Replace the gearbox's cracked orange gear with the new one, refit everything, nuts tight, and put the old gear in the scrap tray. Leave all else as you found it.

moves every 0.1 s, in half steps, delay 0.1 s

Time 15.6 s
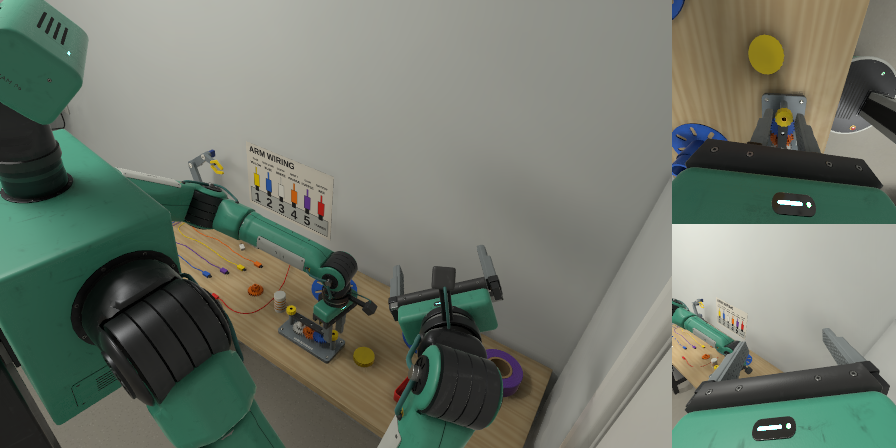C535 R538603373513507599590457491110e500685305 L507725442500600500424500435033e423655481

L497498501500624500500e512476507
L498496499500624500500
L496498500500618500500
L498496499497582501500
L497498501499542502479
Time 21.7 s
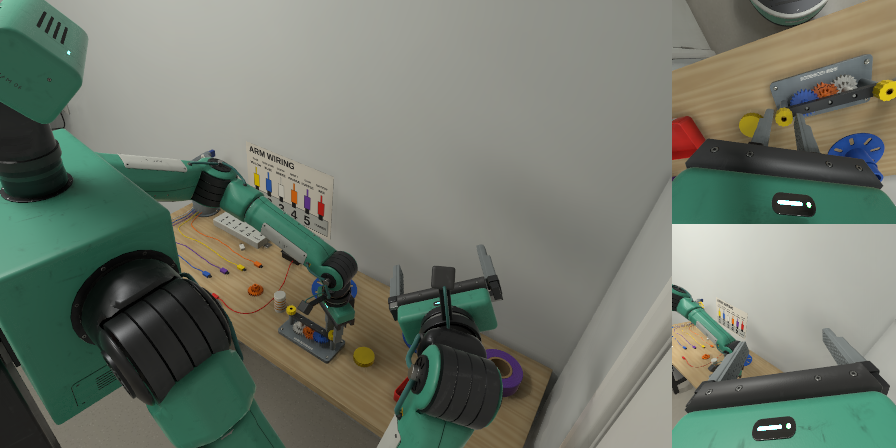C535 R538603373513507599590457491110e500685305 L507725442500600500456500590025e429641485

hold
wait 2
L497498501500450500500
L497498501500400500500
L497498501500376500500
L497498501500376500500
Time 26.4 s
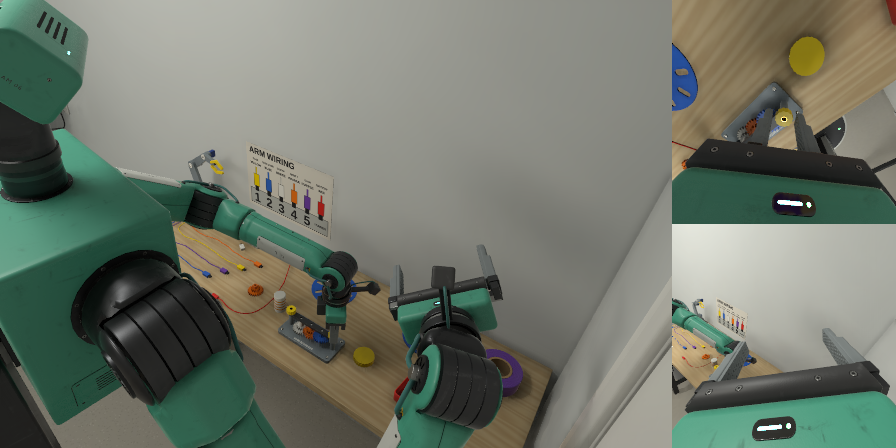C535 R538603373513507599590457491110e500685305 L507725442500600500489500401033e423654481

L496500500500624500500
L497496501500624500500
L498496499500624500500
L498498499498624499500
L496498498500626500500
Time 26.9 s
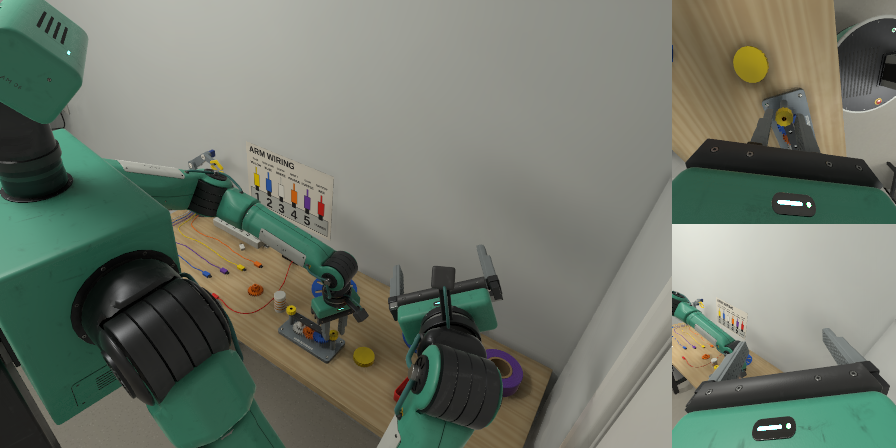C535 R538603373513507599590457491110e500685305 L507724442500600500406500467033e426647484

L497498501500624500500
L497496501500624500500e511482501
L497498501499624502500
L498498499500624500500
L498496499500624500500
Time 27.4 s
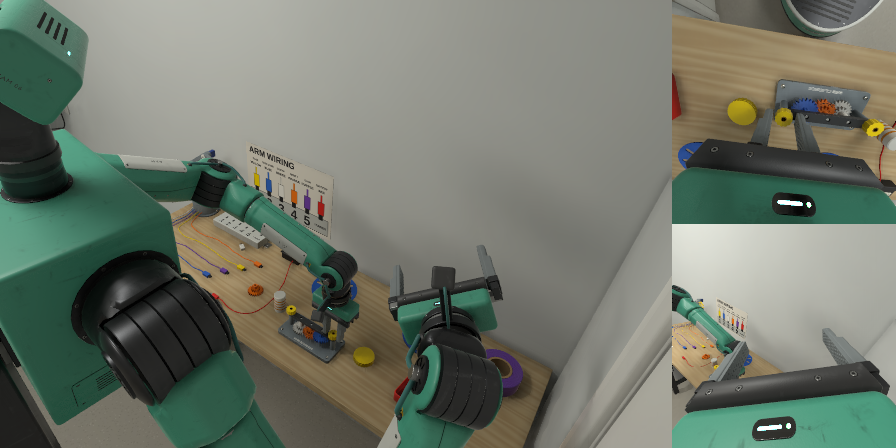C535 R538603373513507599590457491110e501685305 L507725442500600500429500571033e429641485

L496498500500618500500
L497498501500584500500
L497498501500542500479
L497498501500516500500
hold
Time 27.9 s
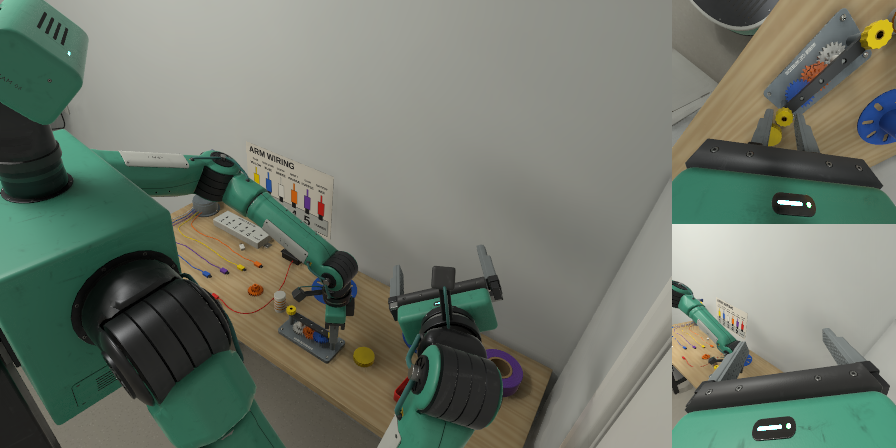C535 R538603373513507599590457491110e501685305 L507724442500600500505500600025e431637485

hold
hold
hold
L497498501500450500500
L497498501500400500500
L497498501500376500500
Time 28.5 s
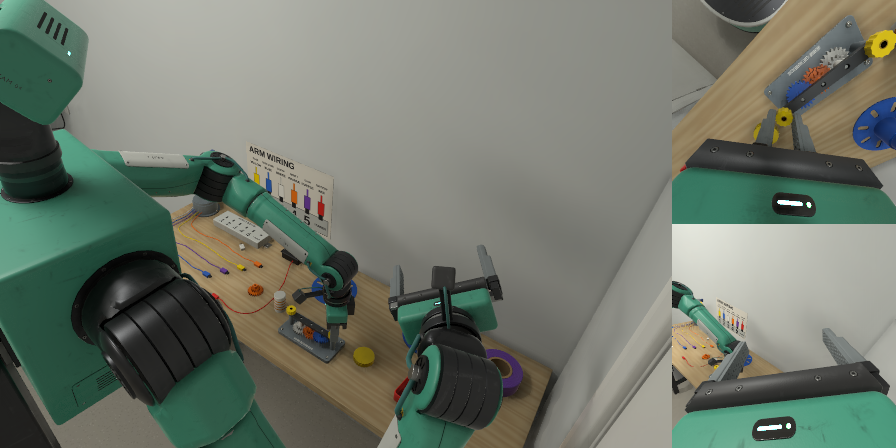C535 R538603373513507599590457491110e501685305 L507724442500600500484500599024e431637485

L497498501500376500500e489528494
L497498501500376500500
L498498499500376500500
L498498499500374500500
L498498499500376500500
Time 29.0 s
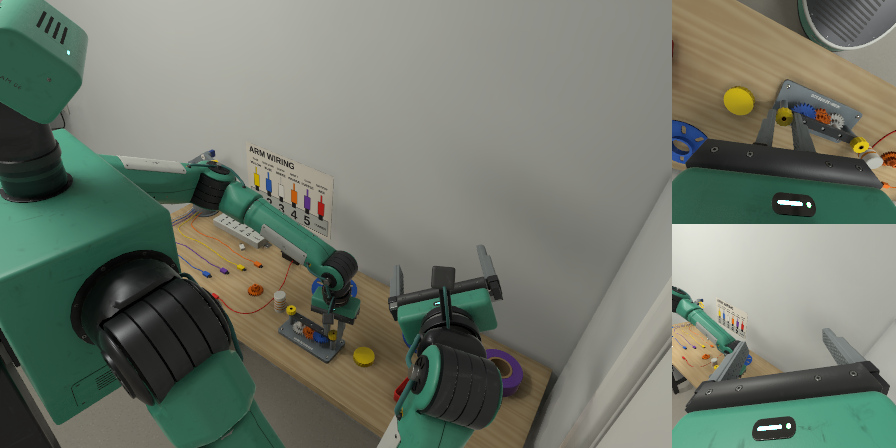C535 R538603373513507599590457491110e500685305 L507724442500600500404500528024e428643485

L498498499500376500500
L498498499500376500500
L498498499500376500500
L498498499500376500500
L498498499500374500500e490534485
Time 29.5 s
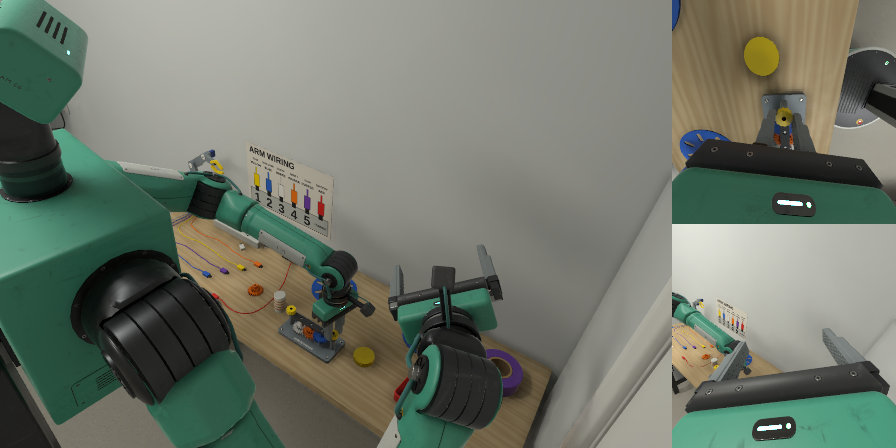C535 R538603373513507599590457491110e500685305 L507724442500600500433500426024e425649483

L498498499500374500500
L498498499500376500500
L498498499500376500500
L498498499500376500500
L498498499502376501500e489536474
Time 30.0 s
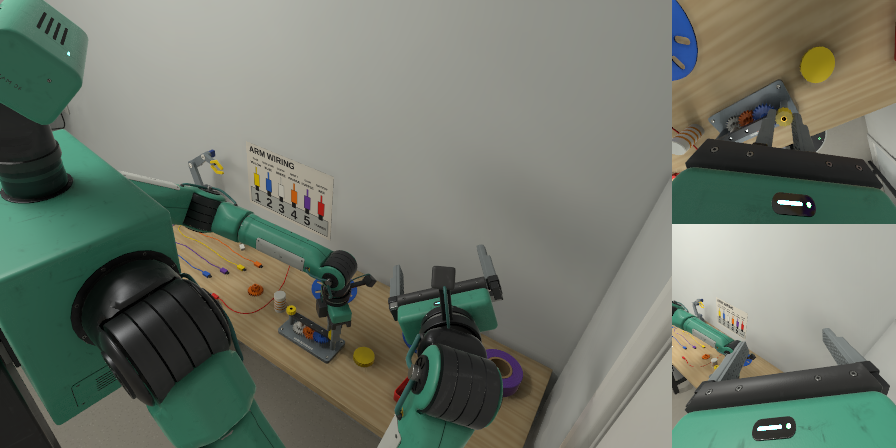C535 R538603373513507599590457491110e501685305 L507724442500600499538499408024e422658480

L498498499502376501500
L498498499502376501500
L498498499500376500500
L498498499500376500500
L498498499500376500500
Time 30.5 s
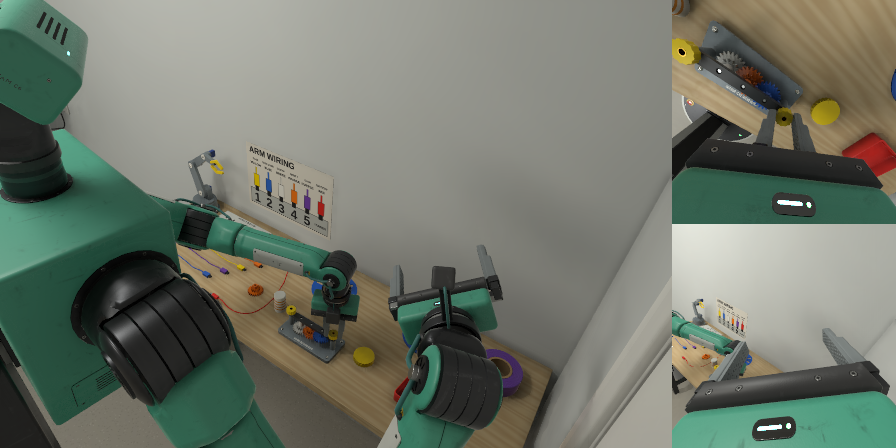C535 R538603373513507599590457491110e501685305 L507724442501600500600499494024e419667474

L498498499500376500500
L498498499500374500500e493536453
L498498499500384500500
L498498499500426500500
L497498501500470500500
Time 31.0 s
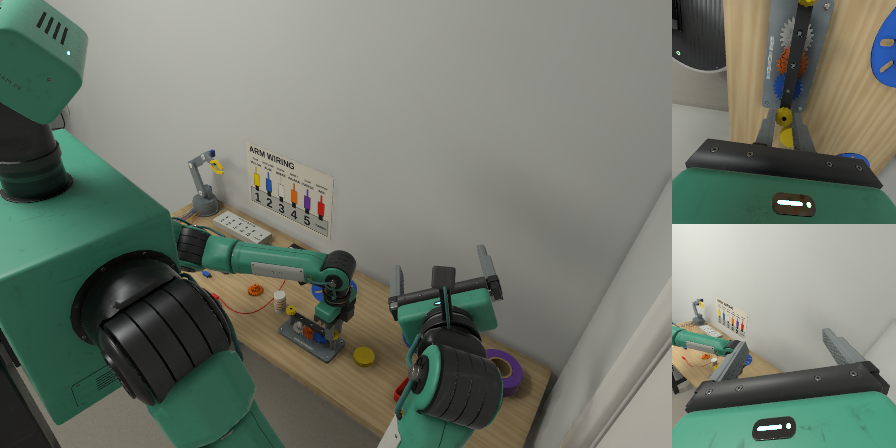C535 R538603373513507599590457491110e501685305 L507724442500600500554500584024e416676464

hold
hold
L497498501500502500514
L498498499500500500509
L498498499500500500500
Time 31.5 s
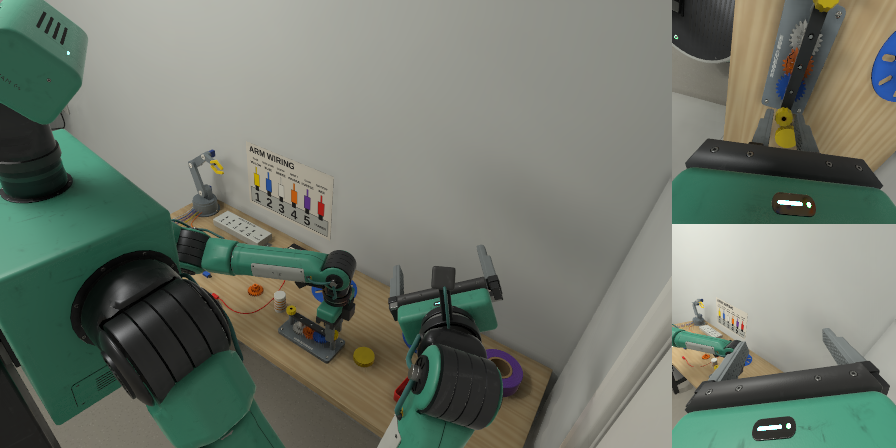C535 R538603373513507599590457491110e500685305 L507724442500600500549500587036e416677463

hold
L496498500500508500500
L497498501500548500500
L497498501500590500500
L497498501500614500500
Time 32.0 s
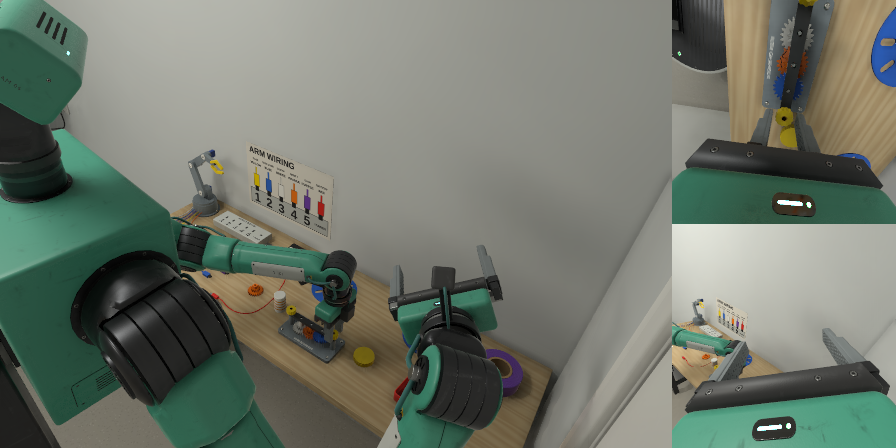C535 R538603373513507599590457491110e500685305 L507724442500600500567500574033e416675464

L497498501498618499500
L497496501498618499500
L498496499498618499500
L498496499498618499500
L497498501498618499500
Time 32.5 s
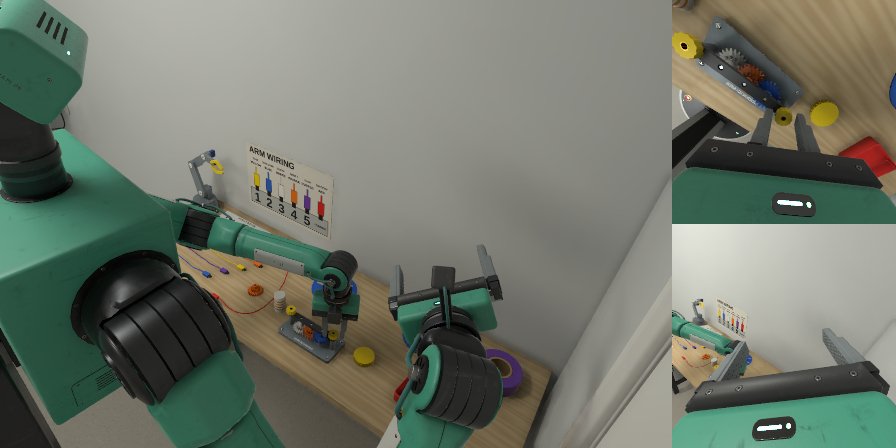C535 R538603373513507599590457491110e500685305 L507724442500600500597500477033e419666474

L497498501500618500500e510472519
L497498501500618500500
L498498499498618499500
L497498501498618499500
L496498500498616499500
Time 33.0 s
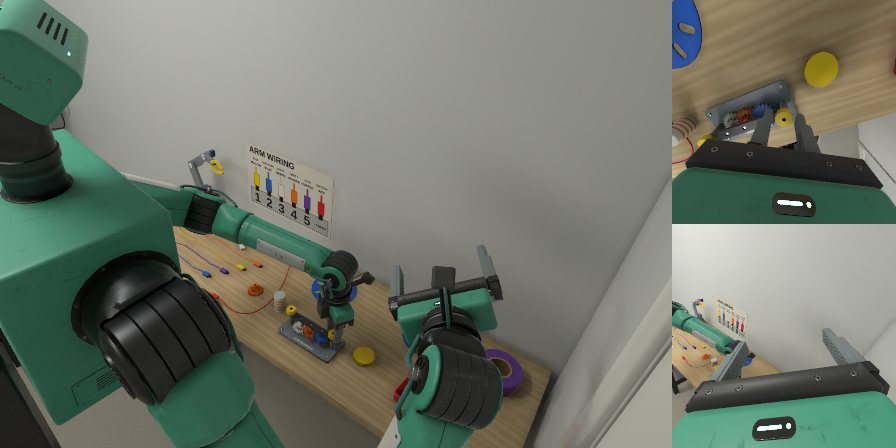C535 R538603373513507599590457491110e501685305 L507724442500600500527500404033e422658479

L496496500500618500500
L498496499500618500500
L498496499498618499500
L497498501498618499500
L497498501500618500500
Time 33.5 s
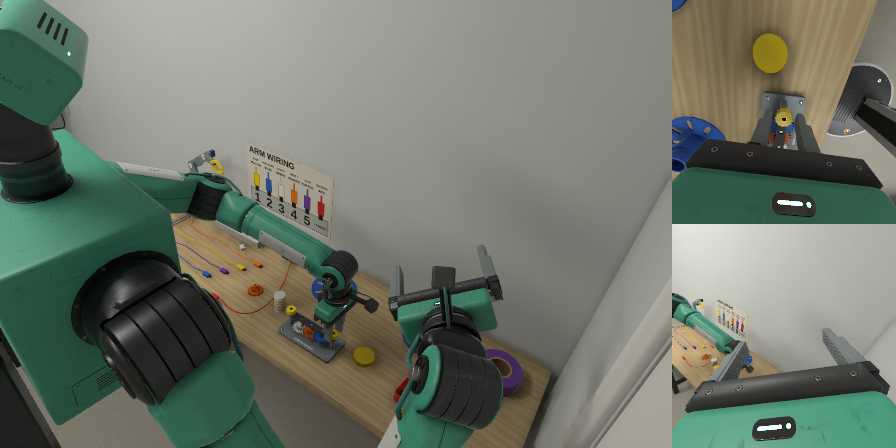C535 R538603373513507599590457491110e501685305 L507724442500600500429500430033e425650483

L498498499500618500500
L498498499500618500500e512482499
L498498499498618499500
L497496501498618499500
L497496501500618500500
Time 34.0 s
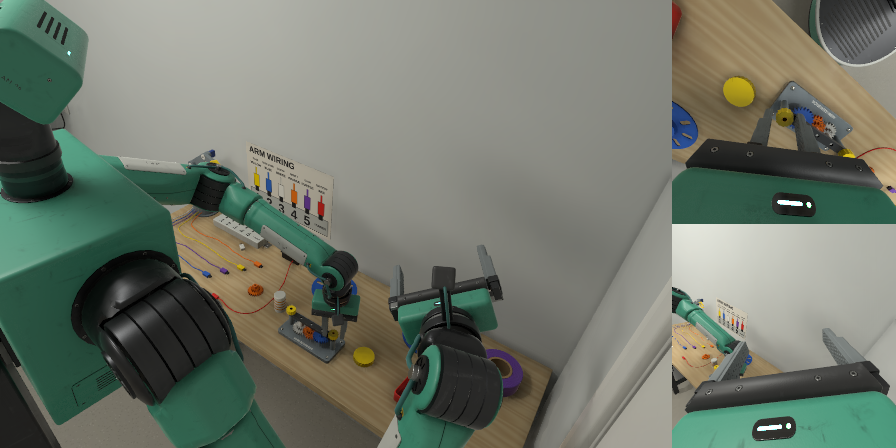C535 R538603373513507599590457491110e500685305 L507724442500600500404500528033e428644485

L496498498500618500500
L498498499500618500500
L496498500500618500500
L497498501500618500500
L497498501500612500500
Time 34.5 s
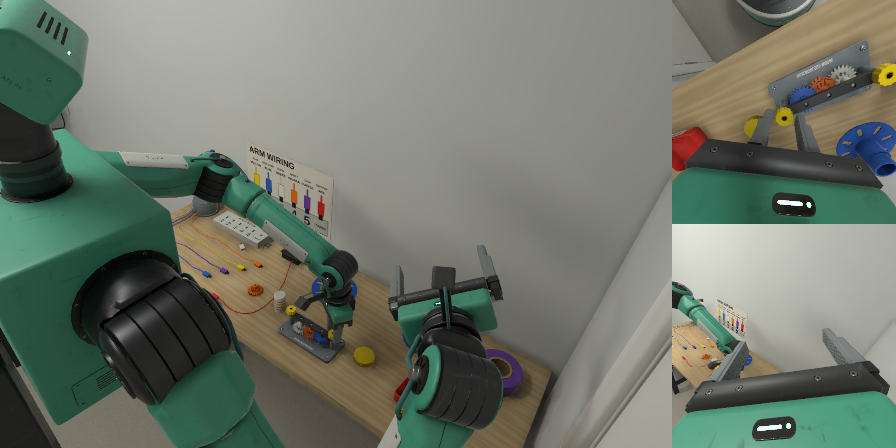C535 R538603373513507599590457491110e500685305 L507724442500600500478500598033e430638486

L497498501500578500500
L497498501500540500479
L498498499500516500500
hold
hold
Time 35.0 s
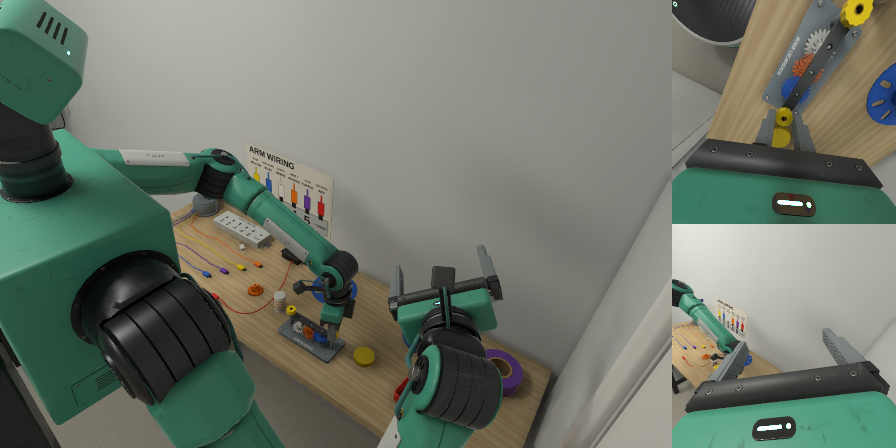C535 R538603373513507599590457491110e500685305 L507724442500600500527500596025e432635485

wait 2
L497498501500452500500
L497498501500404500500e492520498
L497498501500380500500
L497498501500380500500
L498498499500382500500
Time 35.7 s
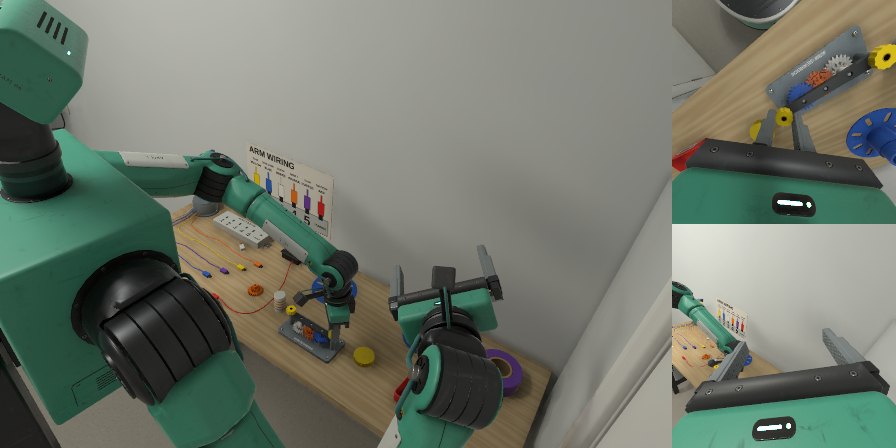C535 R538603373513507599590457491110e500685305 L507724442500600500473500596025e430638485

L498498499500380500500
L498498499500380500500
L498496499500380500500
L498496499500380500500
L498496499500380500500e491530491
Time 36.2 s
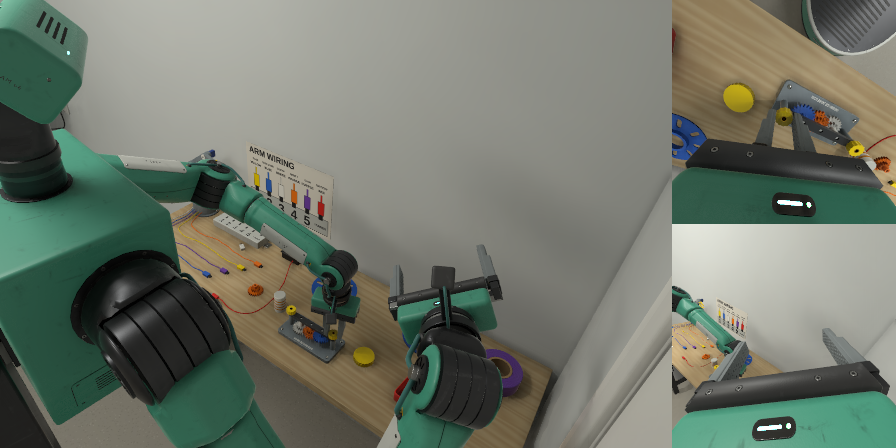C535 R538603373513507599590457491110e500685305 L507724442500600500402500522025e428643485

L498496499500380500500
L498496499500382500500
L498496499500380500500
L498496499500380500500
L500496500500380500500
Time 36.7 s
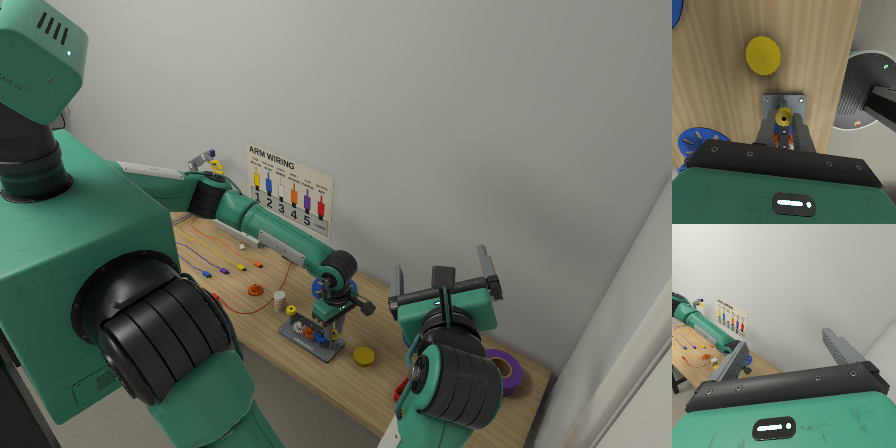C535 R538603373513507599590457491110e501685305 L507724442501600500435500424025e425650483

L500496500500382500500
L500496500500380500500
L500496500500380500500e489536478
L500496500500380500500
L500496500500380500500
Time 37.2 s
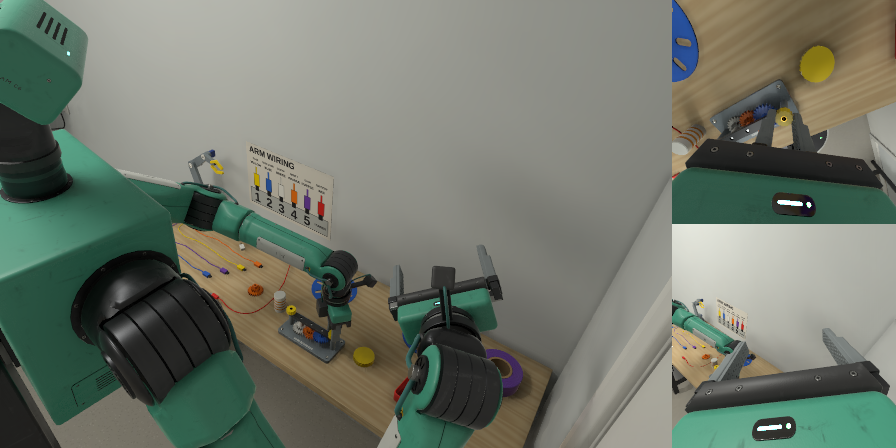C535 R538603373513507599590457491110e501685305 L507724442500600500536500407025e422658480

L500496500501380498500
L500496500501382498500
L500496500500380500500
L500496500500380500500
L500496500500380500500
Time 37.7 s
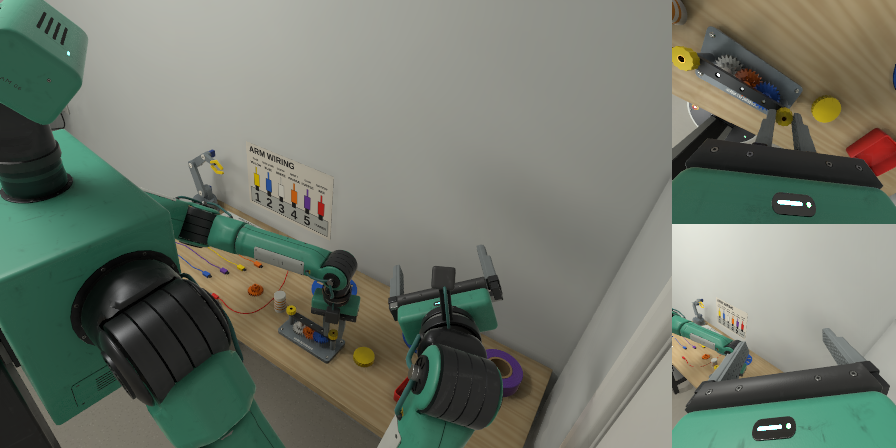C535 R538603373513507599590457491110e501685305 L507724442500600500599500488025e419666474

L500496500502382501500
L500494500502382501500e494534456
L498494499500388500500
L498496499501428498500
L498498499500472500500
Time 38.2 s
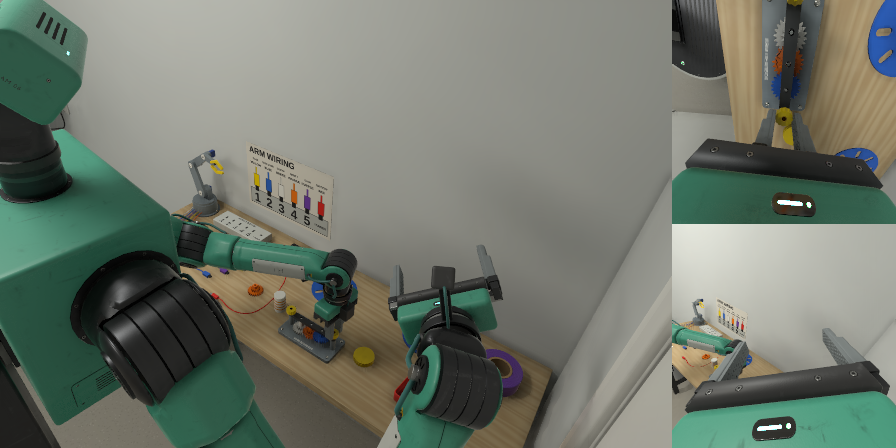C535 R538603373513507599590457491110e501685305 L507723442500600499559501581025e417675465

L496498498500496500500
hold
hold
L497494501
L497490501500502500500
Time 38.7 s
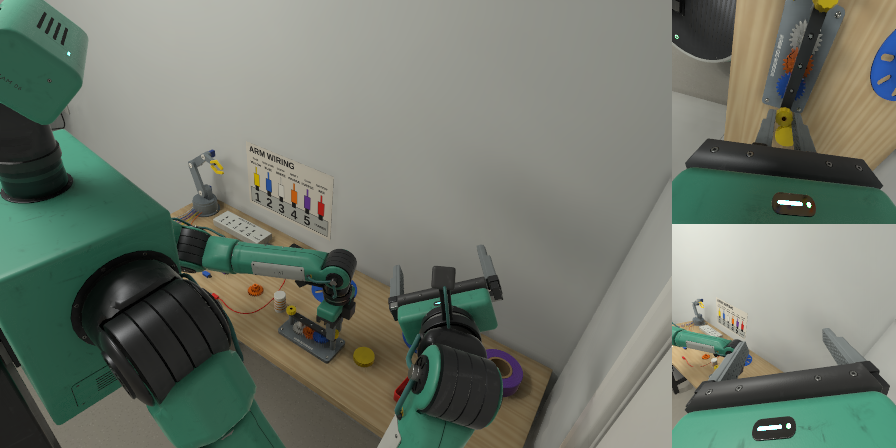C535 R538603373513507599590457491110e501685305 L507723442500600500549500587025e416676463

L489482503500514500500
L480480507500534500500
L463484514500566500500
L447490522500594500500
L437496525498610499500
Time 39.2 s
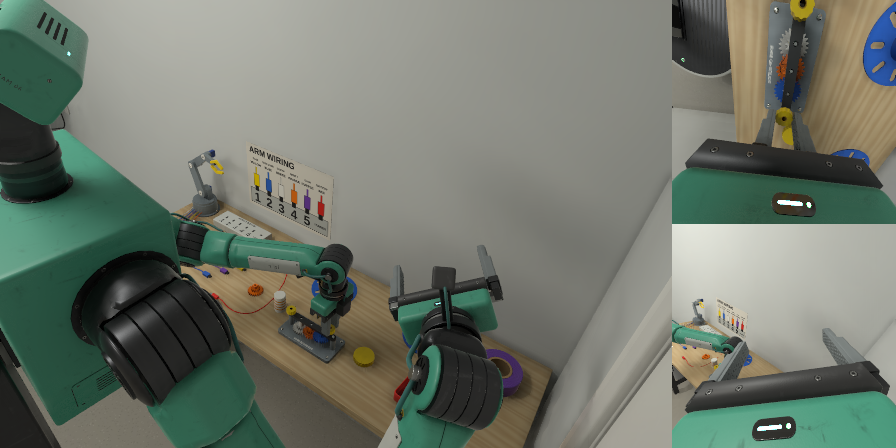C535 R538603373513507599590457491110e501685305 L503720443500600500569500572025e414674469

L434498526498616499500
L432498525500618500500
L432498525500620500500
L433502523499620502500
L434504526499620502500
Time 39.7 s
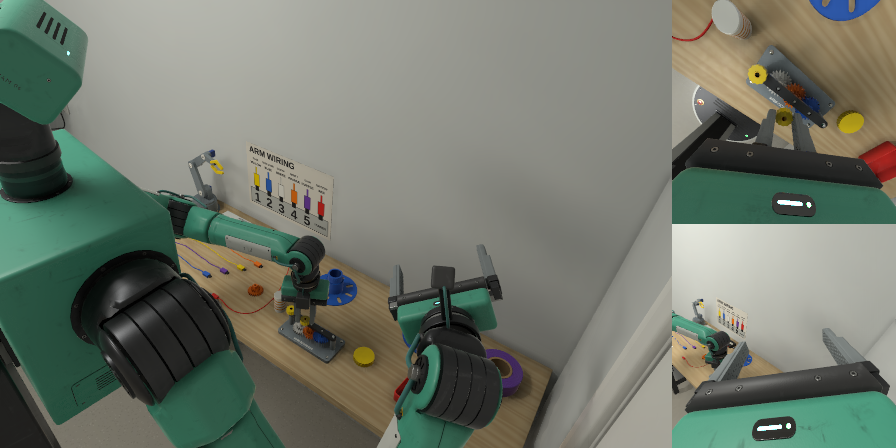C535 R538603373513507599590457491110e501685305 L487720449501600500597499477025e401667488

L434514526500620500500
L434524526500620500500
L432536525499620502500
L434542526499620502500
L435546524498616499500
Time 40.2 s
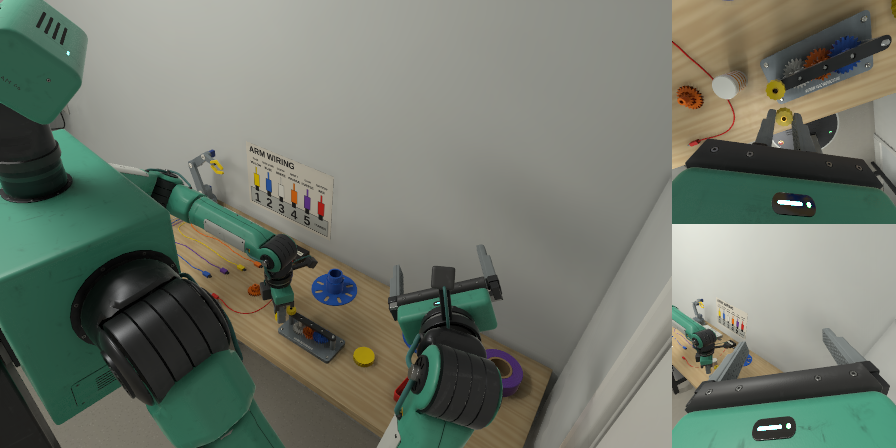C535 R538603373513507599590457491110e501685305 L470725456500600500525500403025e389658501

L438546521498608499500
L453542515500582500500
L471534512500552500500
L485524506500524500500
L495516502500508500500
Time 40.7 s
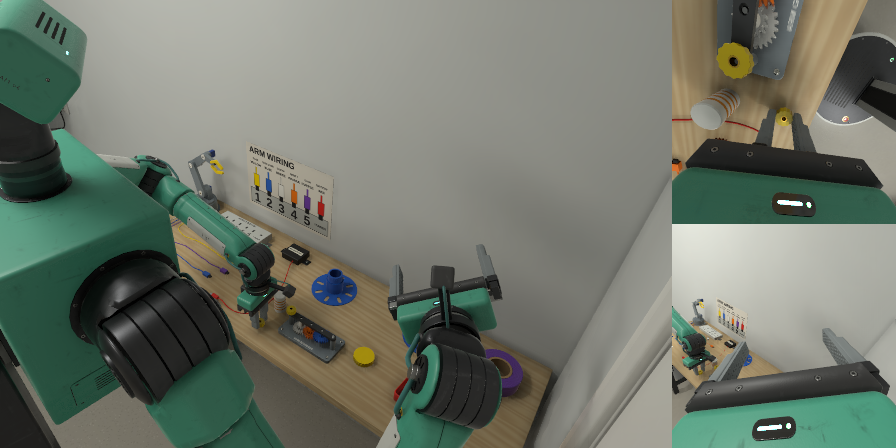C535 R538603373513507599590457491110e501685305 L457736461500600500446500416025e381653507

L498510499
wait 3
L498498499500500500514
L498500499500500500508
hold
hold
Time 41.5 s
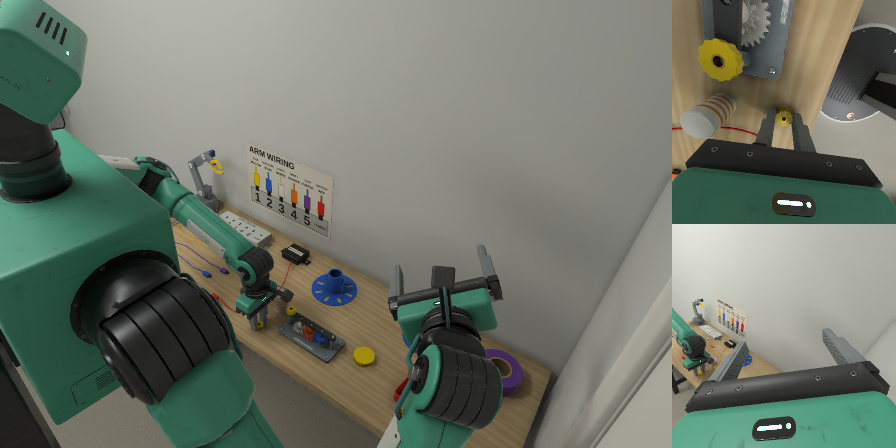C535 R538603373513507599590457491110e501685305 L457739461500600500443500418025e381654506

hold
hold
L497492501
L497480501
L500458500500506500500
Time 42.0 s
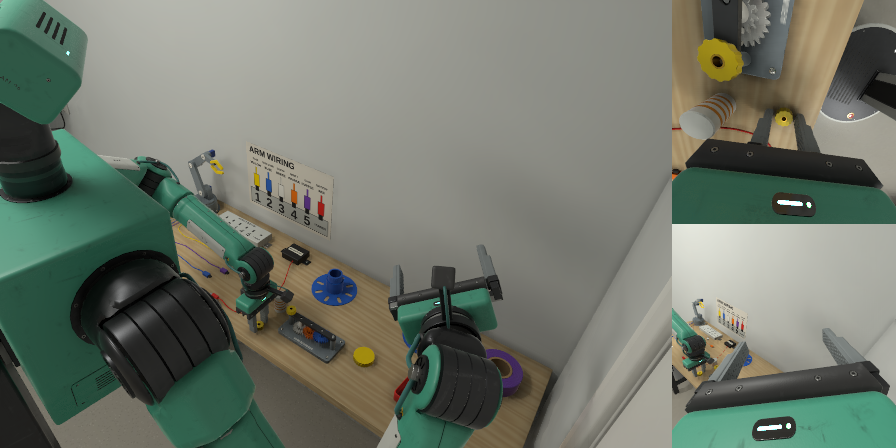C535 R538603373513507599590457491110e501685305 L456739461500600500443500418033e381653506

L503434499500518500500
L509422500500542500505
L517424502500572500500
L523442503500596500503
L527466501500606500500
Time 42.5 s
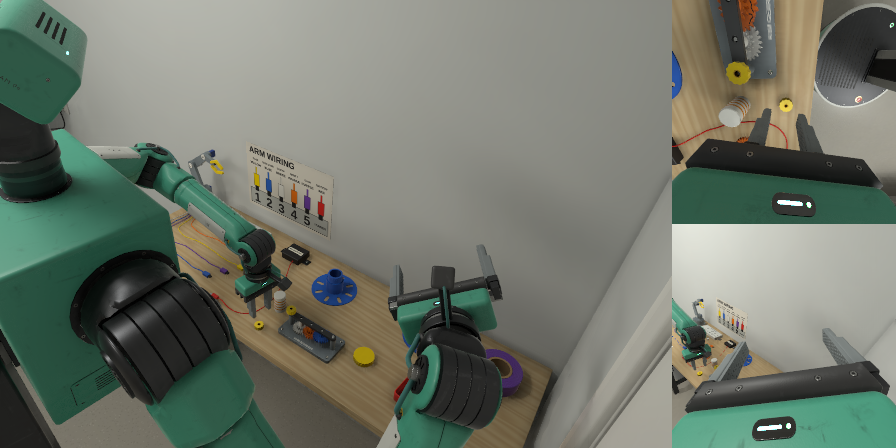C535 R538603373513507599590457491110e500685305 L459723461500600500421500438038e384644511

L527484501499610502500
L527494501499612502500
L526498503498612499503
L526498503498612499500
L526498503500612500500e540468494
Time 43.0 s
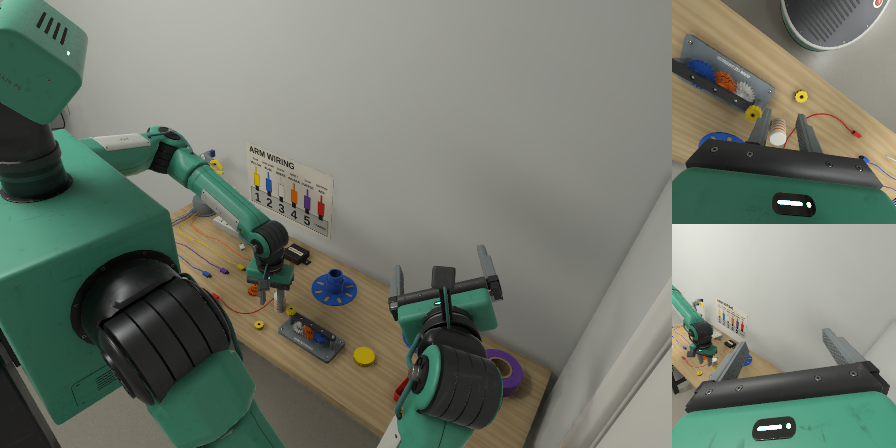C535 R538603373513507599590457491110e501685305 L466719461500600500405500532039e394634512

L527498501500612500500e541468492
L529498502501612498500e539470491
L527498501500612500500
L524498502500608500504
L524498502498602499500
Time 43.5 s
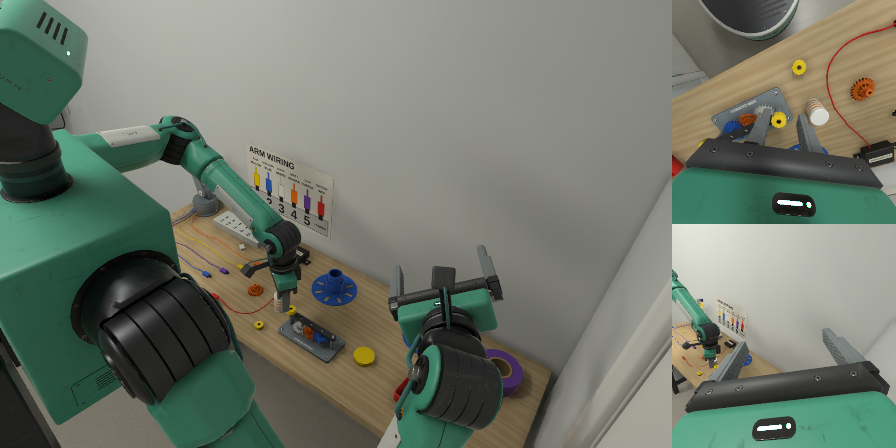C535 R538603373513507599590457491110e501685305 L474719462500600500477500597039e403626510

L518500501498582499497
L512500502501552498500
L504500500500526500500
hold
hold
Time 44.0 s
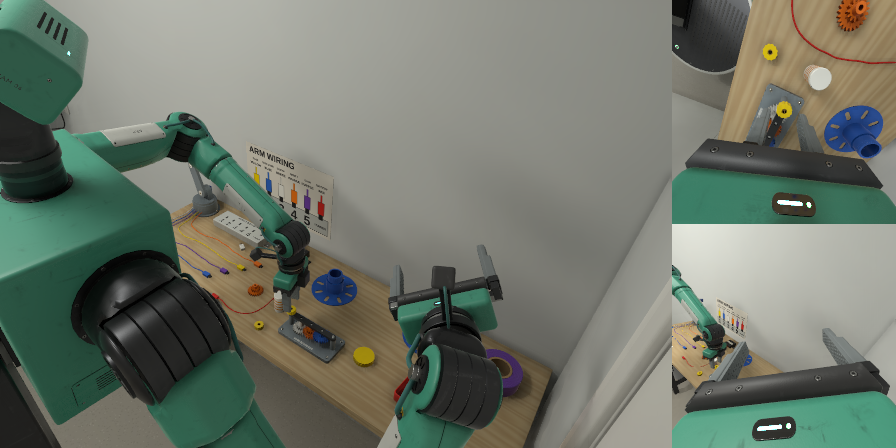C535 R538603373513507599590457491110e501685305 L479719462500600500538500593040e408623508

hold
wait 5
L496506500503500499500
L496514500
L497522501
L499526502
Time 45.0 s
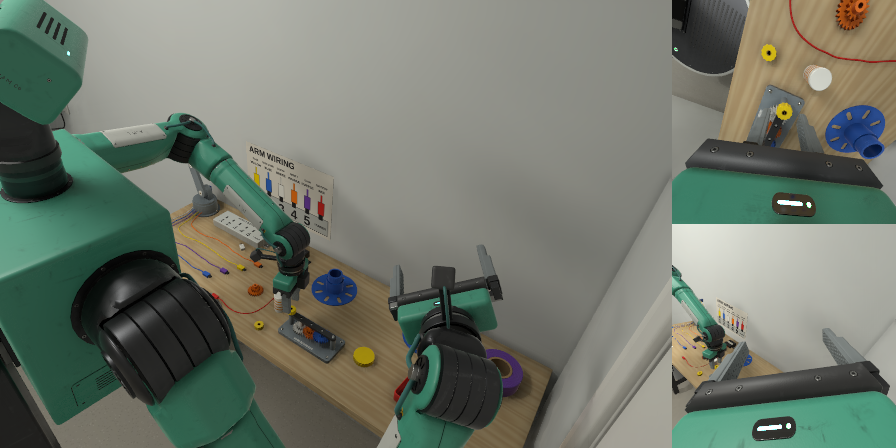C535 R538603373513507599590457491110e501685305 L478721462500600500538500592040e409624508

L497522501
L496512498500500500472
hold
hold
hold
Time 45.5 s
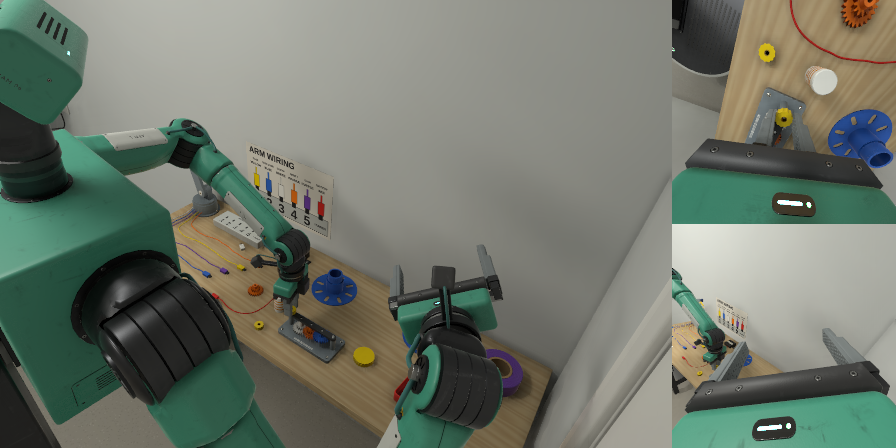C535 R538603373513507599590457491110e501685305 L479725463500600500538500592024e409627507

L497500501501492498500
L497500501501450498500
L497500501501404498500
L498500499501380498500
L498498499501376498500
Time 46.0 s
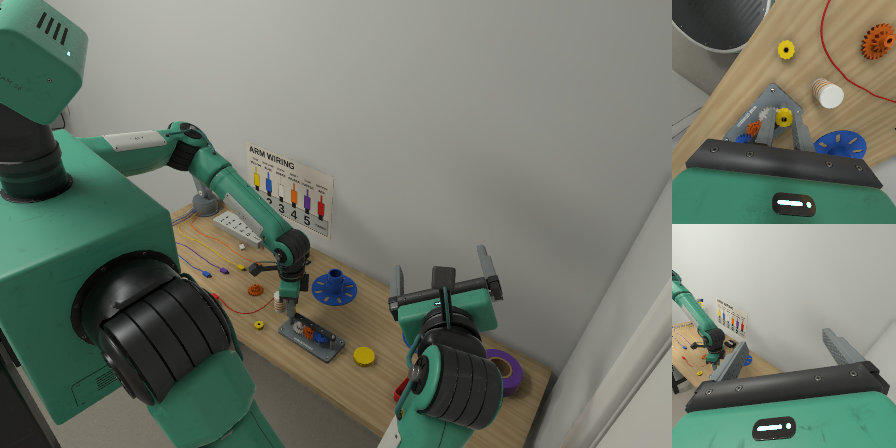C535 R538603373513507599590457491110e501685305 L479725462500600500494499600024e408629507

L498498499501376498500
L497498501501376498500
L497498501501374498500
L497498501501376498500
L497498501501376498500
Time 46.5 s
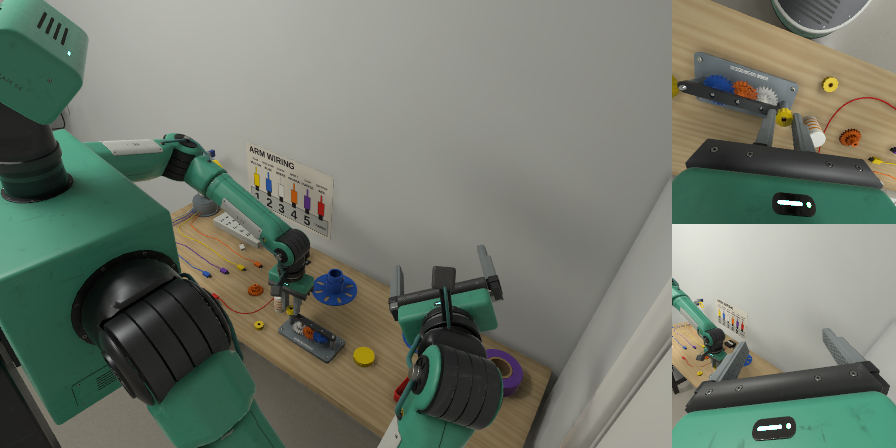C535 R538603373513507599590457491110e501685305 L479725462500600500407500538024e404636506

L498498499501374498500
L498498499501374498500
L498498499501376498500
L497498501501376498500
L497498501501376498500
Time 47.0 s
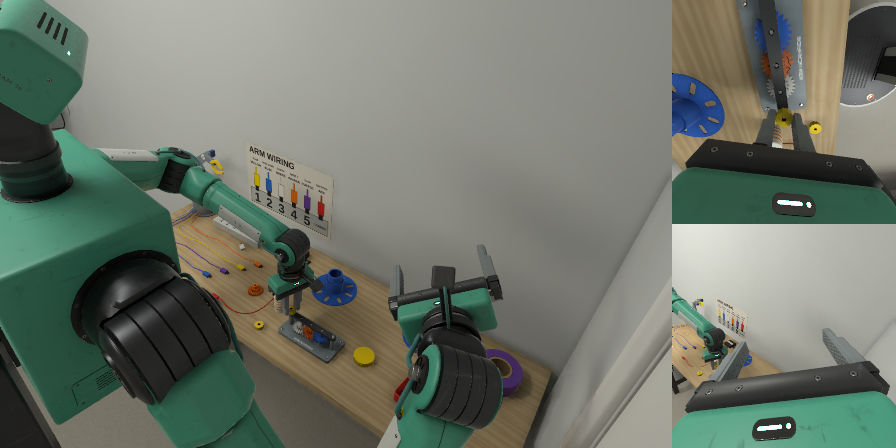C535 R538603373513507599590457491110e501685305 L479725462500600500426500433024e399645505

L497498501501376498500
L498498499501376498500
L498498499503376499500
L498498499503376499500e489532483
L498498499503374499500
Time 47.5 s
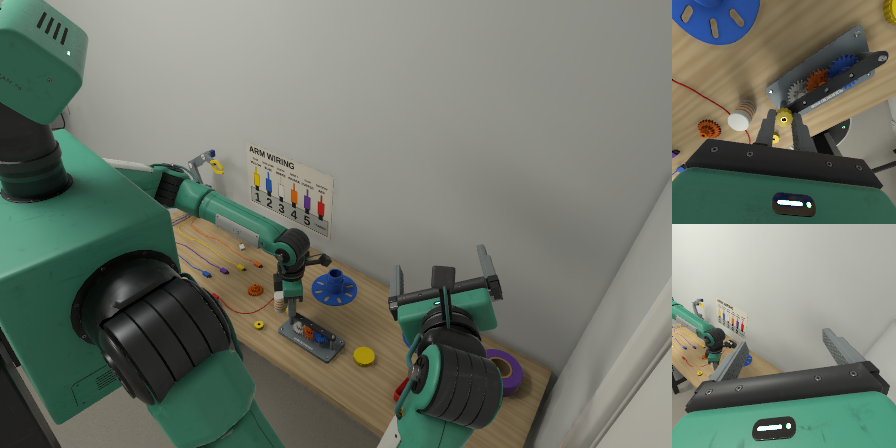C535 R538603373513507599590457491110e501685305 L479725463500600500528500404024e395655501

L497498501503376499500
L497498501503376499500
L497498501503384499500
L497498501500426500500
L498500499500470500500
